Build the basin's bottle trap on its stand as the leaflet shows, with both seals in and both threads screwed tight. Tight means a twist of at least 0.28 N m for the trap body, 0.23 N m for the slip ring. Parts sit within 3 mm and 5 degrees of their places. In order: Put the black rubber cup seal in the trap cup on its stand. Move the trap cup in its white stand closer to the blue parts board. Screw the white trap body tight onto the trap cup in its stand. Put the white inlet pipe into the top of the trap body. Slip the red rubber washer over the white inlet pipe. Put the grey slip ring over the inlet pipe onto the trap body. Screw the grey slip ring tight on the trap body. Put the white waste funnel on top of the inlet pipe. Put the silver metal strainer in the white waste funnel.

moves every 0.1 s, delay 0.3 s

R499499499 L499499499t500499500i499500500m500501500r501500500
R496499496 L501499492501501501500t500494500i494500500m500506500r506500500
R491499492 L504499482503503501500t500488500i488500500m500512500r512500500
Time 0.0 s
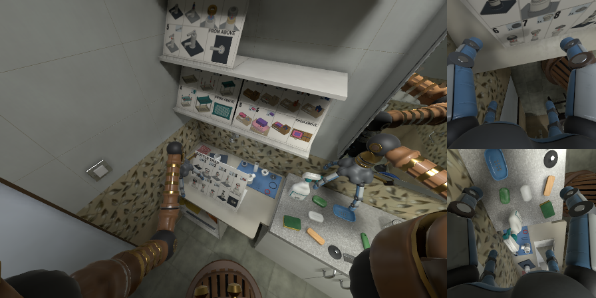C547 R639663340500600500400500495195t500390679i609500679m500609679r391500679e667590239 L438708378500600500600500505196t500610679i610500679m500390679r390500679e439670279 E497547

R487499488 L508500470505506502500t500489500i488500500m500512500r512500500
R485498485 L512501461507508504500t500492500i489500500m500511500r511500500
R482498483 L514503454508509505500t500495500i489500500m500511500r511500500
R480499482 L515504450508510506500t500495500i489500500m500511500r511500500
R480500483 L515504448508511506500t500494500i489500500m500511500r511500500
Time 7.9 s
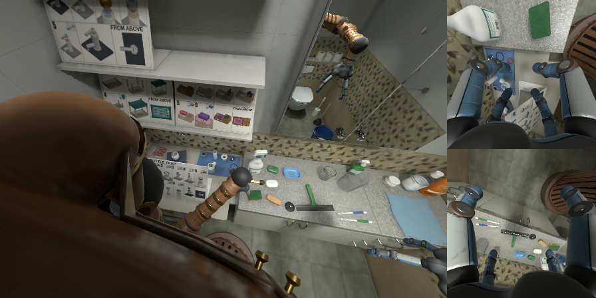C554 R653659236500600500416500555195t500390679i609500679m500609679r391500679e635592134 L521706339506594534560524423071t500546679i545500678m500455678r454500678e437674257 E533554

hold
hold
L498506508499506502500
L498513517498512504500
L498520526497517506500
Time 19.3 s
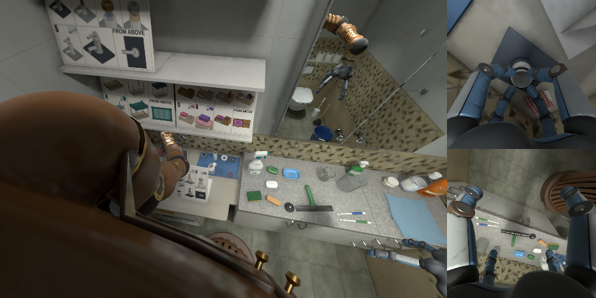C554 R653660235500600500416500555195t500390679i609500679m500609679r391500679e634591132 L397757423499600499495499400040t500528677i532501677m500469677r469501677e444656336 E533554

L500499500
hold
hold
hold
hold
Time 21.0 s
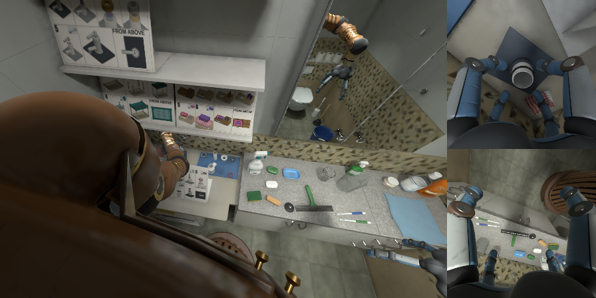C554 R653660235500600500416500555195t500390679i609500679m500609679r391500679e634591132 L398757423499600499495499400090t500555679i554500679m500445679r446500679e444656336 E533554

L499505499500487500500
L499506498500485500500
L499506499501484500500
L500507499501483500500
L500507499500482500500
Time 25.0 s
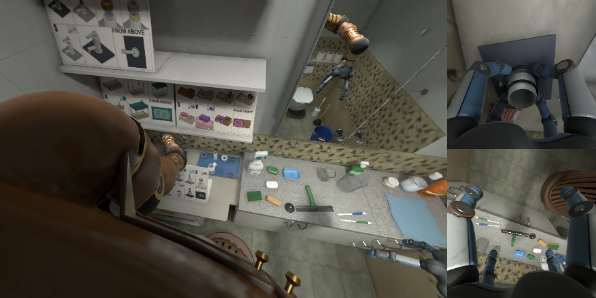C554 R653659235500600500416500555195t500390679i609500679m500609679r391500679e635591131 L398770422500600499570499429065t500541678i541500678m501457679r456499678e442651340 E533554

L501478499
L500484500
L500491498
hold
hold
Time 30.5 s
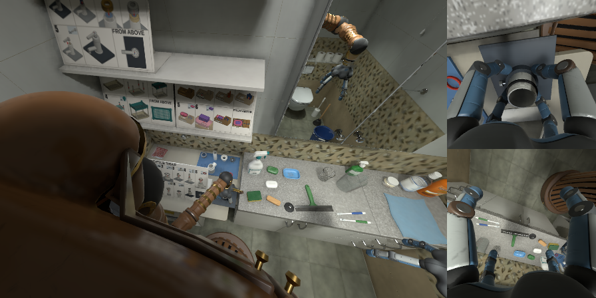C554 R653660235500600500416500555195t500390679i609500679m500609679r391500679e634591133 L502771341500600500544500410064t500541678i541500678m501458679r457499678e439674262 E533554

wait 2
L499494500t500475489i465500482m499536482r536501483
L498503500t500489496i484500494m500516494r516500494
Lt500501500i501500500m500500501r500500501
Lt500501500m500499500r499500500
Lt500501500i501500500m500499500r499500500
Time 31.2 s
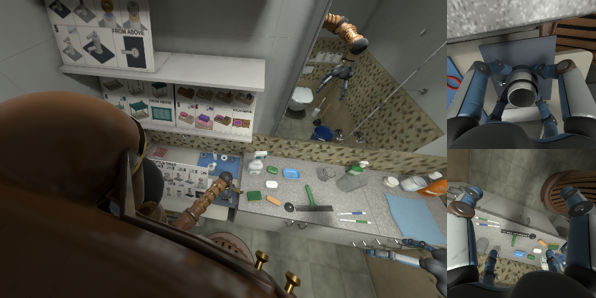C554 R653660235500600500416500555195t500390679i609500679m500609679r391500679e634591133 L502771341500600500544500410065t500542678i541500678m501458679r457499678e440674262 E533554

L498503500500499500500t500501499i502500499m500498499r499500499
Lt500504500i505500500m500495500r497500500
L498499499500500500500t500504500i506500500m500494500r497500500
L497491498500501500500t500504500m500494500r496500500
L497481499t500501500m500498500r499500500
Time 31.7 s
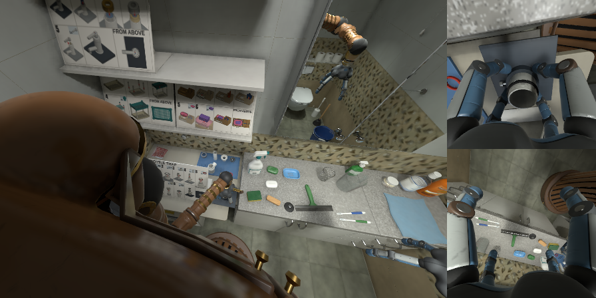C554 R653660236500600500416500555195t500390679i609500679m500609679r391500679e634591134 L502771342500600500544500410070t500545679i543500679m501456679r453500679e440674263 E533554

L498472501500502500500r501500500
L499467505499503500500m499501500
L498468511499506501500
L496472518499509501500
L494478527498511501500
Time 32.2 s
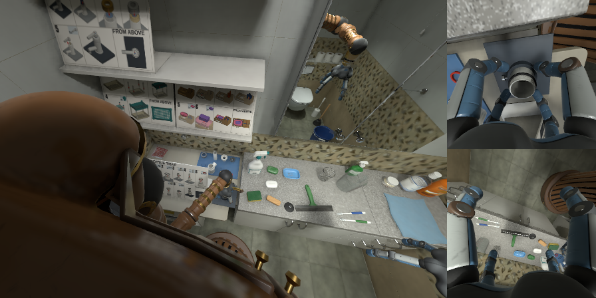C554 R653660236500600500416500555195t500390679i609500679m500609679r391500679e634591134 L502764342500600500543500410079t500549678i549500679m501450679r450500679e439674262 E533554

L491483536498513501500
L488487543499514501500
L485490545500513501500
L481493545500513501500
L477494544500513500500
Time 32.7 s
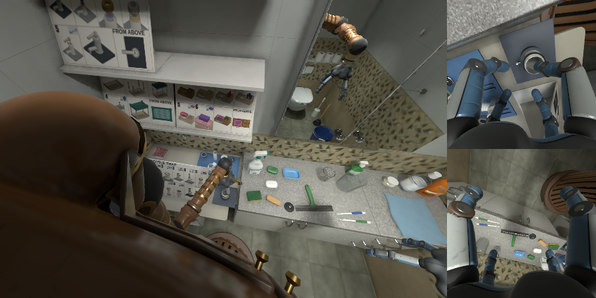C554 R653660236500600500416500555195t500390679i609500679m500609679r391500679e634591134 L500750354499600498526499404078t500549678i549500679m500451679r451500679e444675268 E533554

L474495541500513500500
L471495539501513500500
L469498536502512499500
L468502531502510499500
L472506524502508499500
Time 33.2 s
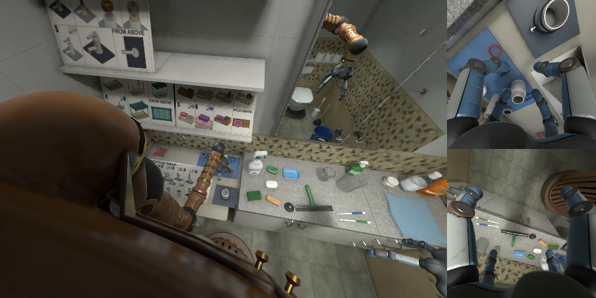C554 R653660236500600500416500555195t500390679i609500679m500609679r391500679e634591133 L489747378498600497501497400078t500549678i549500679m500451679r451500679e456675282 E533554

L479510518502506500500
L487512509501503500500
L494511503501501500500
L497507500
hold
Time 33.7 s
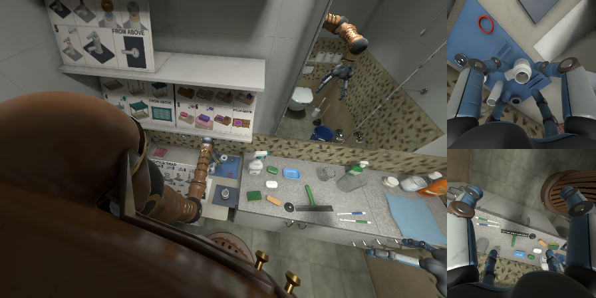C554 R653660235500600500416500555195t500390679i609500679m500609679r391500679e634591133 L475749394500600499483499401078t500549678i549500679m500451679r451500679e461674291 E533554

hold
hold
L498500500
L497500500
hold
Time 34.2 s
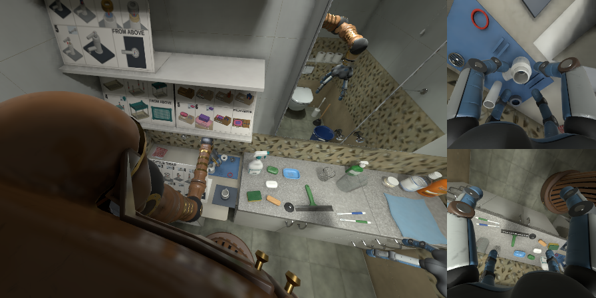C554 R653660235500600500416500555195t500390679i609500679m500609679r391500679e634591133 L474752395500600500482500402078t500549678i549500679m500451679r451500679e461674292 E533554

L498499500
hold
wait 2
L499505500t500496500i495500500m500505500r505500500
L500510500
L500513499t500496500m500505500r505500500
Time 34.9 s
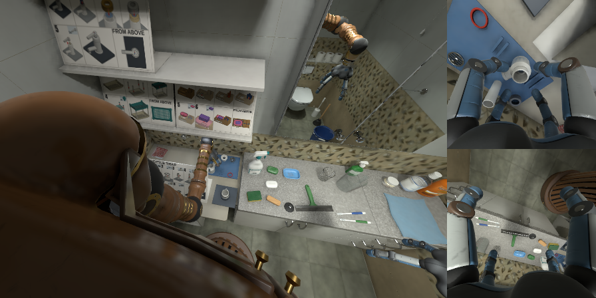C554 R653660235500600500416500555195t500390679i609500679m500609679r391500679e634591133 L473752395500600500482500402078t500549678i549500679m500451679r451500679e461674292 E533554

L500513499t500496500i495500500m500505500r505500500
L500510500t500496500m500505500r504500500
L499507500t500496500i496500500r503500500
Lt500495498i491500497m500509497r509500497
L498501499t500499500i499500500m500501500r501500500
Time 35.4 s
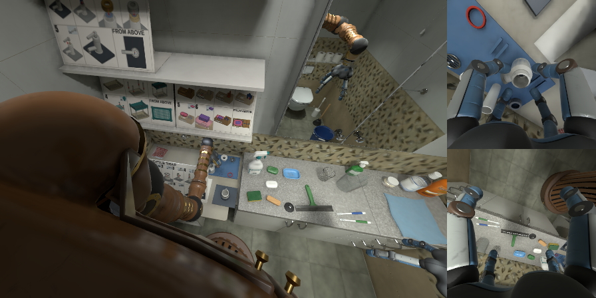C554 R653660235500600500416500555195t500390679i609500679m500609679r391500679e634591133 L474757395500600500482500402067t500543678i543500679m500457679r457500679e461673292 E533554

Lt500497499i494500498m500507498r506500498
L499500500t500492497i488500495m500513495r512500495
Lt500498501i500500501m500500501r500500501
Lt500496502i499500503m500501503r501500503
Lt500494503i508500504m500504504r493500504
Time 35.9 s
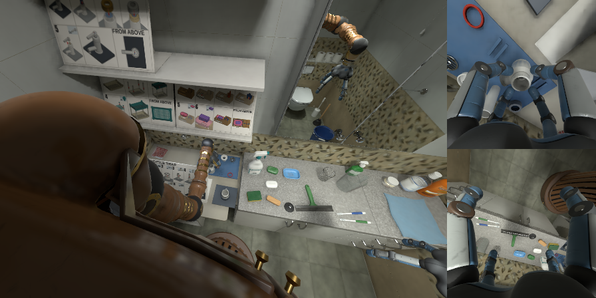C554 R653660235500600500416500555195t500390679i609500679m500609679r391500679e634591133 L474759395500600500482500402056t500539678i537500678m500463678r463500678e462673293 E533554

Lt500490501m500509501
Lt500497499i492500498m500506498r508500498
Lt500490493i476500490m500517489r523500490
Lt500479486i463500480m500532478r536500480
Lt500473483i464500477m500537474r536500477
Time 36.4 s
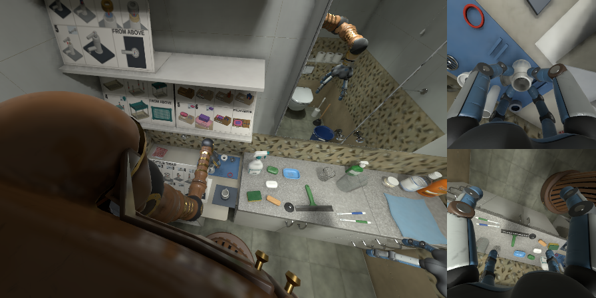C554 R653660235500600500416500555195t500390679i609500679m500609679r391500679e634591133 L474759395500600500482500402038t500529680i537500679m500471680r464500679e462673293 E533554

L499499500
L499493499t500476485
L500486499500499500500r534502478
L503482496500495500500i464499477m498536475
L508481493500489500500
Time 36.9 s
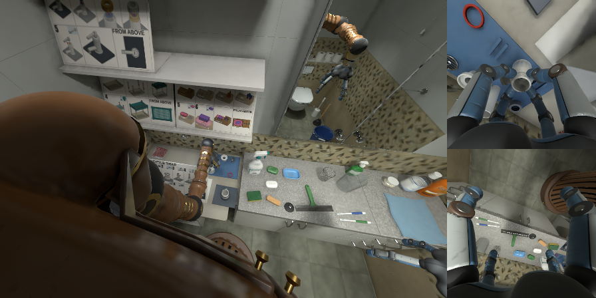C554 R653660235500600500416500555195t500390679i609500679m500609679r391500679e634591133 L474759395500600500482500402035t500528677i528501677m501473677r473499676e462673293 E533554

L513483489500483500500
L518487486500478501500
L522490482499472501500
L525490478499467500500t500476486i464498477r535503478
L524491476500465500500
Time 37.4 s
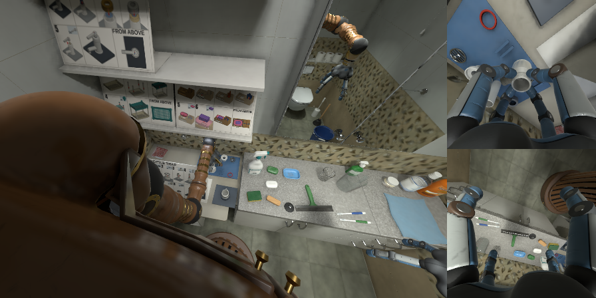C554 R653660235500600500416500555195t500390679i609500679m500609679r391500679e634591133 L478750392500600500498500400035t500528677i528501676m501473677r473499676e460674289 E533554

L521493474500464500500
L518493472500464500500
L515492471500463500500
L514492470500463499500
L512492469501463499500
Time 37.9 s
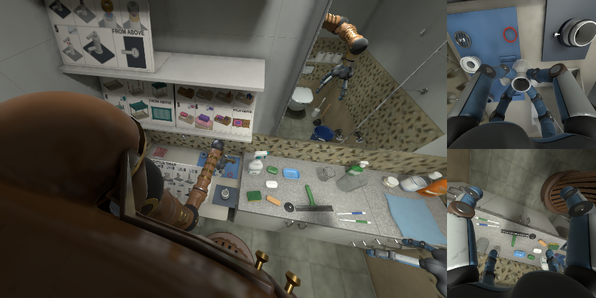C554 R653660235500600500416500555195t500390679i609500679m500609679r391500679e634591133 L491745380498600500555501417035t500528677i528500676m501473677r473499676e457675282 E533554

L510492468500464499500m497536476r535504478
L508492468500464499500
L506492467500463499500
L505492467500464499500e483498483
L503493470500468499500
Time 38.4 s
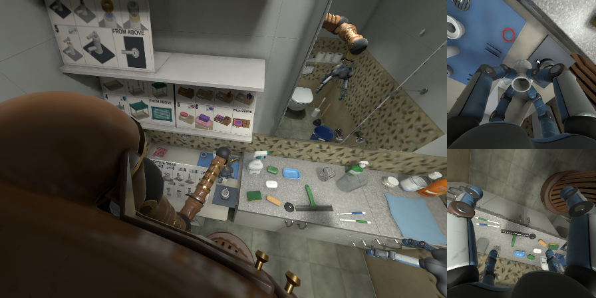C554 R653660236500600500416500555195t500390679i609500679m500609679r391500679e634591133 L499741364498600500596502472035t500528677i528500676m500473678r473499676e449675273 E533554

L502495474500472499500
L501498478499476499500
L501500483499481499500
L500504488499487500500r536503477
L499507493499493500500
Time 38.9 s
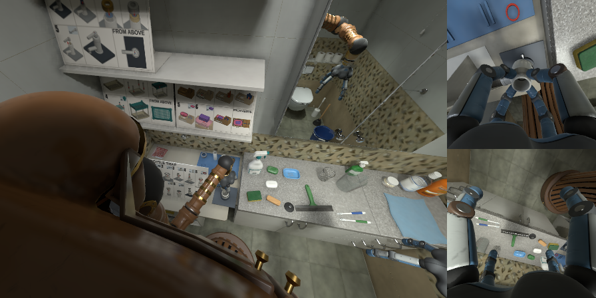C554 R653660236500600500416500555195t500390679i609500679m500609679r391500679e634591134 L502737347499600501594500534035t500528677i528500676m500473678r473500677e440674263 E533554

L499505497500497500500
L499501499
hold
hold
hold
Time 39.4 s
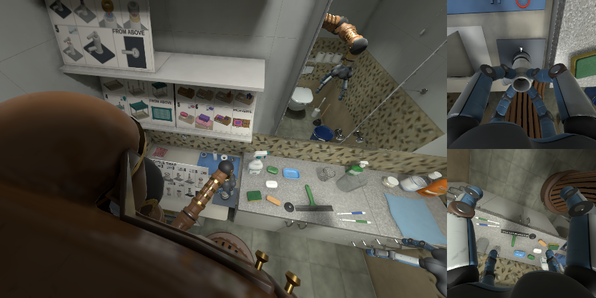C554 R653660236500600500416500555195t500390679i609500679m500609679r391500679e634591134 L502739342500600500584500554035t500528677i528500676m500473678r473500677e439673259 E533554

hold
L499499499
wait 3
L499501500
L498502500t500477487i464499476r536504476
L498503500500500501500
L498504500
L499504500499500501500
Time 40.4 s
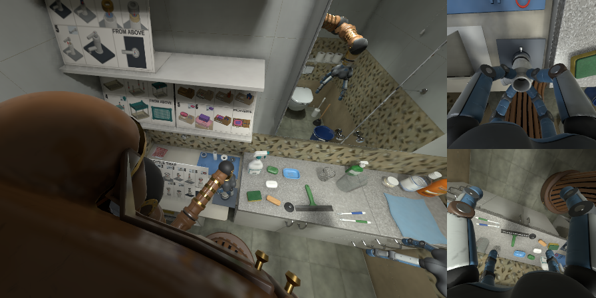C554 R653660236500600500416500555195t500390679i609500679m500609679r391500679e634591134 L502740341500600500584500554035t500528677i528500676m500473678r473500677e439673259 E533554

L499504500
L499504500
L498504500
L498504500
L498504500
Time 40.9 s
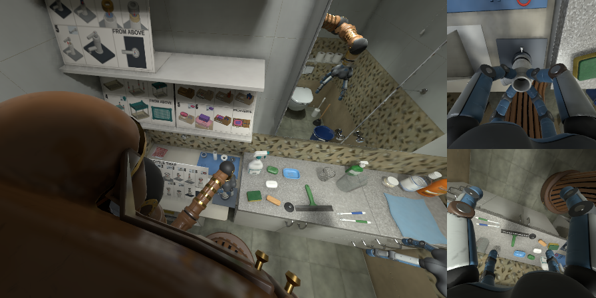C554 R653660236500600500416500555195t500390679i609500679m500609679r391500679e634591134 L502742341498600499584502554035t500528677i528500676m499473677r473500677e439673260 E533554

L499499500
hold
hold
hold
hold
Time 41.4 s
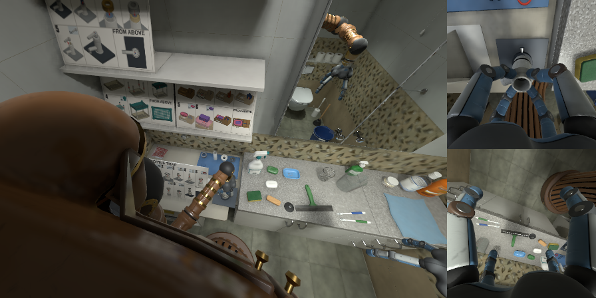C554 R653660236500600500416500555195t500390679i609500679m500609679r391500679e634591134 L502743342498600499584502554035t500528677i528500676m499473677r473500676e440674260 E533554

hold
L499499500500508500500
L499499500500518500500i464500476m499535477
L500500500500530500500
L500500500500541499500
L500500500499547499500
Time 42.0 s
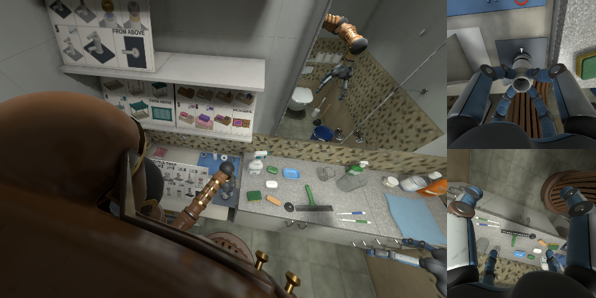C554 R653660236500600500416500555195t500390679i609500679m500609679r391500679e634591134 L502743342498600499590503543035t500528677i527500676m499473677r473500676e439673260 E533554

L500500499499550499500
L500500499499551499500
L500500499498550500500e492500509
L500500499498550500500i464501476r537502475
L500500499498551499500
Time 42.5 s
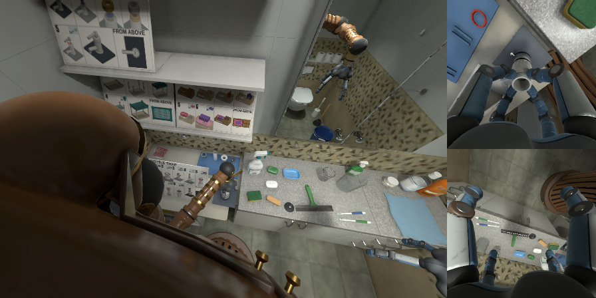C554 R653660236500600500416500555195t500390679i609500679m500609679r391500679e635591134 L502743342498600500591502459035t500528677i527500676m499473677r473500677e436673262 E533554

L499500499498551499500
L500500499498550500500
L500500499498550501500
L499500499498550500500e494499512
L499500499497550500500
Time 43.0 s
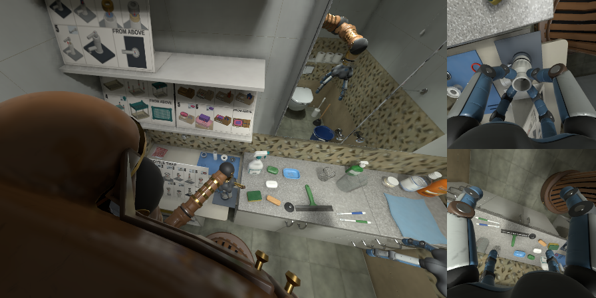C554 R653660236500600500416500555195t500390679i609500679m500609679r391500679e635591133 L502743342498600501528501404035t500528677i527500676m499473677r473501677e432673265 E533554

L499500499498550501500i464501477m500534478
L499500499498551501500
L498500499498552501500e492498514
L498500499498552501500
L498500499498552501500
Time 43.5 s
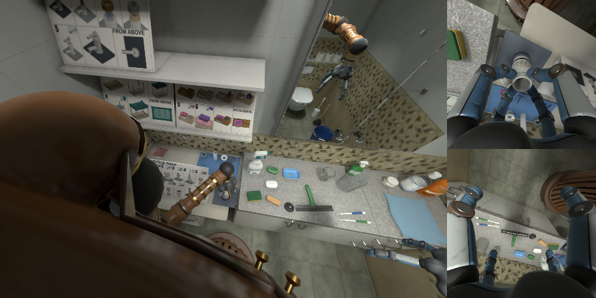C554 R653660236500600500416500555195t500390679i609500679m500609679r391500679e634591133 L502743342499600501438500421035t500529678i527500676m499474677r473501677e427672270 E533554

L498500499499552501500e490497517
L498500499499553501500
L497500499499553501500
L498500500499552501500e488494523
L498500500499552501500
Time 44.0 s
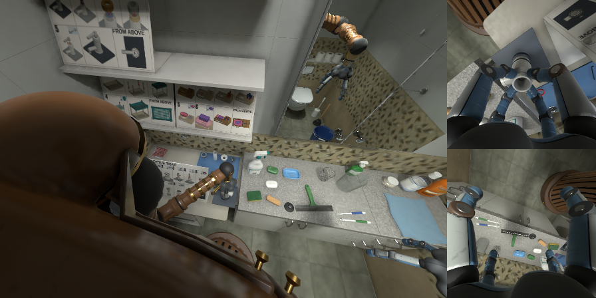C554 R653660236500600500416500555195t500390679i609500679m500609679r391500679e634591133 L503744342499600500400499509035t500529678i527501676m499474677r473501676e421670277 E533554

L498500500499552501500i464501476m500533479r537500475
L498500500499552501500e486488533
L498500500499553500500
L498500500499553500500
L498500500499552500500
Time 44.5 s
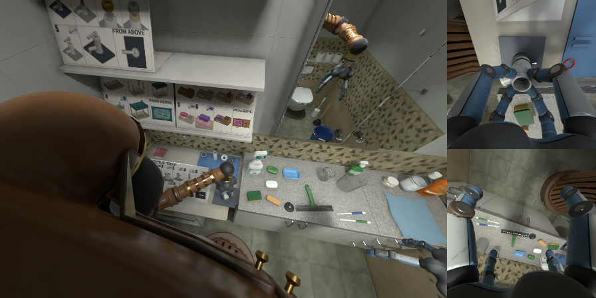C554 R653660236500600500416500555195t500390679i609500679m500609679r391500679e634591133 L503744341498600499453500588035t500529678i528501677m500474677r473500676e413666290 E533554

L498500501499552500500
L499500501499552500500
L499500500499551500500
L499500500499549500500
L499500500499542499500e500478537
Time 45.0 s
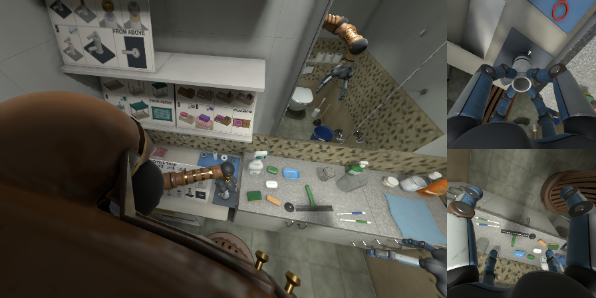C554 R653660236500600500416500555195t500390679i609500679m500609679r391500679e635591133 L503744341498600499549502587035t500528677i528501676m500473677r473500676e405656312 E533554

L499499500499530499500e500491514
L499499500499518500500
L499499500500508500500
hold
hold
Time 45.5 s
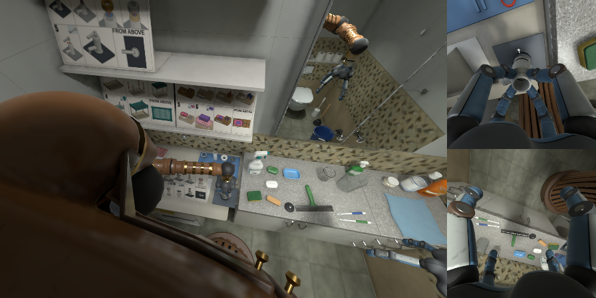C554 R653660235500600500416500555195t500390679i609500679m500609679r391500679e635591133 L502744341498600500595502530035t500528677i528500676m500473677r473500676e404645331 E533554

L499499500500500500500
hold
hold
Li463502475m499534479r537502475
L499500500t500485492i474501486m499523488r525502486
L499500500500498500500t500496498i493500497m500506497r507500497
